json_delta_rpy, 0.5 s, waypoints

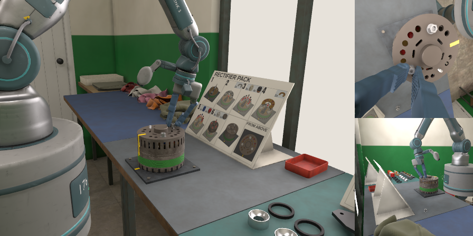R 403 243 136, -27 7 -96, -93 23 27, 11. Camera 328 -631 399, 10 96 -27, 99 -11 0

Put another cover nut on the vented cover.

{"arm": {"position": {"x": 2.2, "y": 1.8, "z": 0.0}, "rotation": {"roll": -0.4, "pitch": -0.3, "yaw": -17.4}, "grip": 0.10}}
